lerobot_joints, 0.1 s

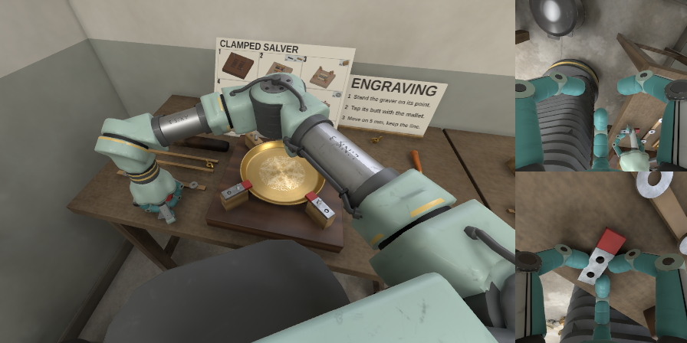R joints 91 -5 -100 84 -117 96 -16, 445 118 799, 0 0 -100, -26 -97 0, 23, tips 0 -24 132, 14 10 131, -15 11 130. L joints 103 72 -85 103 -131 133 -2, 423 439 952, 0 -1 -100, 97 26 0, 42, tips 0 29 133, 25 -15 132, -25 -14 133. Torso joints 255. Base. Head -17 49. Camera 100 -20 1288, 63 -20 -75, -30 -95 0
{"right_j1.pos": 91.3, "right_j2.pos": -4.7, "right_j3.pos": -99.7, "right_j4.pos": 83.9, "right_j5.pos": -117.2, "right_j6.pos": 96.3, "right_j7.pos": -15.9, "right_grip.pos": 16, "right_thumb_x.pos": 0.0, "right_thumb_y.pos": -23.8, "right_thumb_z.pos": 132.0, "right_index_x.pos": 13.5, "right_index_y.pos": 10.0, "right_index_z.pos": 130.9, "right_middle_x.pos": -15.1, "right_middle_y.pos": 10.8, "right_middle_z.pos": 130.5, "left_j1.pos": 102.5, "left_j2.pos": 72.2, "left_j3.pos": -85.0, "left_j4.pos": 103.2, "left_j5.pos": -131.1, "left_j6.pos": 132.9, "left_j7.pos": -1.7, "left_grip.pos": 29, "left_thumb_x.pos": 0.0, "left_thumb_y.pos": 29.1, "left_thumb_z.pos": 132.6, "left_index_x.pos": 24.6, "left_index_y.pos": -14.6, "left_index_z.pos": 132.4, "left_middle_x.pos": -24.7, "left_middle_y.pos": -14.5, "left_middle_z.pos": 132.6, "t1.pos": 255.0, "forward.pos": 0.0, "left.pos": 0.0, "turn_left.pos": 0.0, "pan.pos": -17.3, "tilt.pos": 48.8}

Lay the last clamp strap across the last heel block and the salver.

{"right_j1.pos": 91.3, "right_j2.pos": -4.7, "right_j3.pos": -99.7, "right_j4.pos": 83.9, "right_j5.pos": -117.2, "right_j6.pos": 96.3, "right_j7.pos": -15.8, "right_grip.pos": 4, "right_thumb_x.pos": 0.0, "right_thumb_y.pos": -14.8, "right_thumb_z.pos": 128.0, "right_index_x.pos": 7.2, "right_index_y.pos": 3.6, "right_index_z.pos": 125.2, "right_middle_x.pos": -9.1, "right_middle_y.pos": 4.8, "right_middle_z.pos": 126.5, "left_j1.pos": 102.6, "left_j2.pos": 72.2, "left_j3.pos": -85.0, "left_j4.pos": 103.2, "left_j5.pos": -131.1, "left_j6.pos": 132.9, "left_j7.pos": -1.7, "left_grip.pos": 30, "left_thumb_x.pos": 0.0, "left_thumb_y.pos": 29.0, "left_thumb_z.pos": 132.6, "left_index_x.pos": 24.3, "left_index_y.pos": -14.8, "left_index_z.pos": 132.6, "left_middle_x.pos": -24.9, "left_middle_y.pos": -14.6, "left_middle_z.pos": 132.7, "t1.pos": 255.0, "forward.pos": 0.0, "left.pos": 0.0, "turn_left.pos": 0.0, "pan.pos": -17.2, "tilt.pos": 48.8}
